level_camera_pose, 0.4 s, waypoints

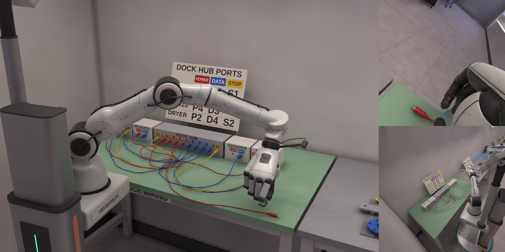R 268 784 1314, -1 100 0, -47 0 -88, 8, tips 25 45 155, 25 88 157, 9 62 105, -14 57 94, -30 55 85. Base. Camera 831, 0 35 94, 100 1 0
R567696579499600500453500412008t500500500i500500500m500500500r500500500l500500500 B500500500

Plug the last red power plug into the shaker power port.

R568698576500600500450500414008
